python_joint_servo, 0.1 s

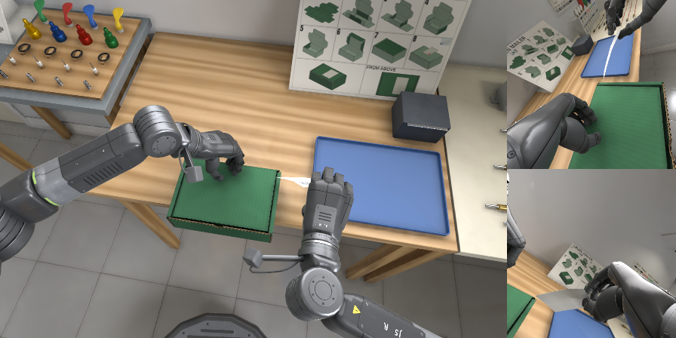R joints 30 59 -47 139 -20 -79 77, 471 -261 974, 70 -15 -70, 69 -14 71, 6, tips 17 34 124, 21 56 125, 4 56 125, -12 51 120, -27 55 109. L joints 77 14 -75 76 78 -61 4, 531 -67 889, -13 -4 -99, -55 83 4, 19, tips 15 -30 125, 21 -64 125, 4 -63 125, -12 -65 122, -28 -67 109. Torso joints 269. Base. Camera 213 -151 1528, 46 3 -89, 4 -100 -1
right.servo_j([0.524, 1.027, -0.820, 2.429, -0.357, -1.380, 1.346])
right.gripper.move(0.006)
right.move_thumb(0.017, 0.034, 0.124)
right.move_index(0.021, 0.056, 0.125)
right.move_middle(0.004, 0.056, 0.125)
right.move_ring(-0.012, 0.051, 0.120)
right.move_little(-0.027, 0.055, 0.109)
left.servo_j([1.343, 0.246, -1.317, 1.319, 1.353, -1.060, 0.061])
left.gripper.move(0.019)
left.move_thumb(0.015, -0.030, 0.125)
left.move_index(0.021, -0.064, 0.125)
left.move_middle(0.004, -0.063, 0.125)
left.move_ring(-0.012, -0.065, 0.122)
left.move_little(-0.028, -0.067, 0.109)
torso.move(0.269)
base.move(0.000, 0.000, 0.000)

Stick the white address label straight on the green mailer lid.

right.servo_j([0.525, 1.027, -0.819, 2.429, -0.355, -1.380, 1.345])
right.gripper.move(0.007)
left.servo_j([1.338, 0.243, -1.321, 1.311, 1.356, -1.063, 0.057])
left.gripper.move(0.023)
left.move_thumb(0.015, -0.029, 0.125)
left.move_index(0.021, -0.065, 0.126)
left.move_middle(0.004, -0.071, 0.128)
